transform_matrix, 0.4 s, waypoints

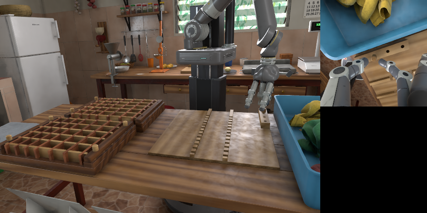R 267 435 88, 0 0 -100, 99 -13 0, 26, tips 0 -26 176, 30 123 158, 0 24 178, -30 124 157. Base. Camera 1355 626 418, -78 -55 -30, -56 82 -6
matrix: 0.132 0.991 0.001 0.267 0.991 -0.132 0.002 0.435 0.002 0.001 -1.000 0.088; gripper: 0.026; thumb: 0.000 -0.026 0.176; index: 0.030 0.123 0.158; middle: 0.000 0.024 0.178; ring: -0.030 0.124 0.157
base: 0.000 0.000 0.000

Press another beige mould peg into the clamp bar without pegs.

matrix: 0.132 0.991 0.000 0.267 0.991 -0.132 0.002 0.435 0.002 0.000 -1.000 0.065; thumb: 0.000 -0.025 0.176; index: 0.030 0.125 0.157; middle: 0.000 0.023 0.178
